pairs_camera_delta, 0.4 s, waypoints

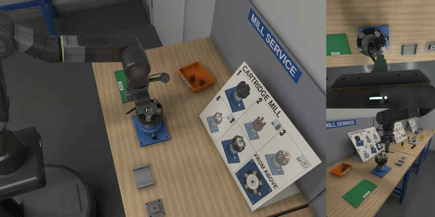R -76 4 1051, 1 59 81, 30 77 -57, 0. Camera 1025, 0 -59 -80

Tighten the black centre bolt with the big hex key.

position x=+4 y=-61 z=+45 rotation rx=-0.3 ry=+0.0 rz=+0.4
